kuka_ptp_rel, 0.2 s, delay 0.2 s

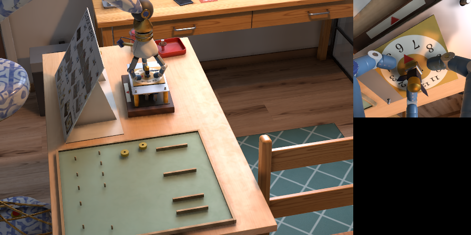R joints -2 53 7 76 -9 51 -17, 627 61 89, 2 -1 -100, 87 49 1, 49, tips 0 -34 133, 27 16 132, -28 16 132. Torso joints 582. Base. Camera 420 -1661 1183, 14 79 -59, 98 -19 -2

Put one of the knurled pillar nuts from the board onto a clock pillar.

PTP_REL {A1 2.15, A2 -2.78, A3 -0.56, A4 0.80, A5 1.30, A6 2.44, A7 0.93}
GRIP(28.5)
SET_thumb({thumb_x 0.0, thumb_y -7.0, thumb_z 2.4})
SET_index({index_x 12.4, index_y 7.9, index_z 6.9})
SET_middle({middle_x -12.7, middle_y 7.8, middle_z 7.0})
